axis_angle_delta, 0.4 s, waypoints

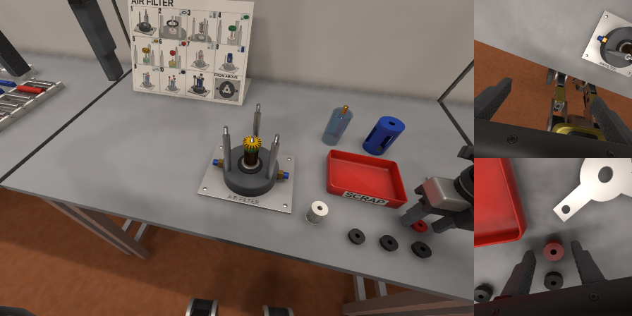R 310 -359 23, 0 0 -100, -13 -99 0, 50. L 331 229 314, 0 0 -100, 0 -100 0, 110. Base. Head 5 50. Camera 117 7 424, 64 6 -77, 9 -100 0

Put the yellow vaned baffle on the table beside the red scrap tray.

right position: 0.4 1.8 14.4
base: 0.0 0.0 0.0
head: 0.0 -0.1
